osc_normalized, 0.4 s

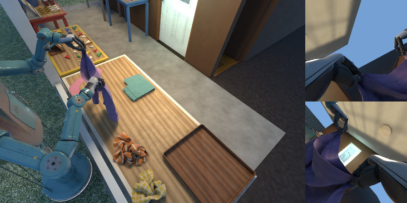R 549 -135 1294, 60 32 -73, 59 45 67, 0, tips 15 39 125, 22 49 125, 3 48 126. L 567 123 1390, 53 -41 -75, -59 46 -67, 0, tips 17 -43 123, 21 -56 126, 5 -53 124. Base. Camera 368 -845 1970, 41 49 -77, 80 -60 4

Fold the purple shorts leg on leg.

[0.004, -0.017, 0.092, 0.007, 0.008, -0.043, 1.00, 0.000, 0.000, 0.000, 0.000, 0.000, 0.000, 0.000, 0.000, 0.000, -0.015, 0.031, 0.025, 0.012, 0.001, 0.014, 1.00, 0.000, 0.000, 0.000, 0.000, 0.000, 0.000, 0.000, 0.000, 0.000, 0.000, 0.000, 0.000]
